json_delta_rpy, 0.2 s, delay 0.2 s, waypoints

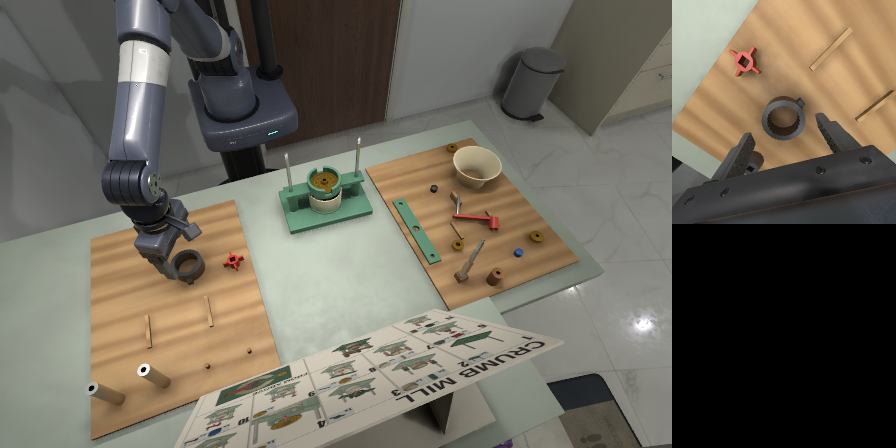R 553 -215 912, 0 0 -100, 86 -50 0, 86. Base. Camera 1039 -62 1582, -53 22 -82, 38 93 0

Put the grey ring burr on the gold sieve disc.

{"arm": {"position": {"x": 0.8, "y": 1.1, "z": -31.5}, "rotation": {"roll": -0.3, "pitch": -0.2, "yaw": 0.1}}, "base": {"forward": 0.1, "left": -0.1, "turn_left": 0.0}}
